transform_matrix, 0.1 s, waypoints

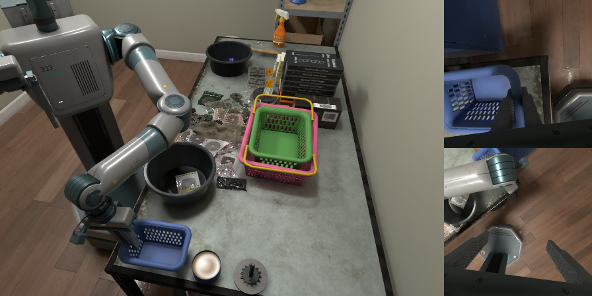R 484 -159 407, 0 0 -100, 0 -100 0, 128. L 677 -55 55, 13 14 -98, -67 -72 -19, 16. Camera 1129 -37 834, -58 39 -71, 56 83 0
right matrix: 1.000 -0.001 -0.002 0.484 -0.001 -1.000 0.000 -0.159 -0.002 0.000 -1.000 0.407; gripper: 0.128
left matrix: 0.730 -0.671 0.128 0.677 -0.683 -0.716 0.143 -0.055 -0.004 -0.192 -0.981 0.055; gripper: 0.016

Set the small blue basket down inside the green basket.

right matrix: 1.000 -0.001 -0.001 0.484 -0.001 -1.000 -0.001 -0.160 -0.001 0.001 -1.000 0.407
left matrix: 0.730 -0.671 0.128 0.678 -0.684 -0.716 0.139 -0.056 -0.002 -0.190 -0.982 0.128; gripper: 0.000
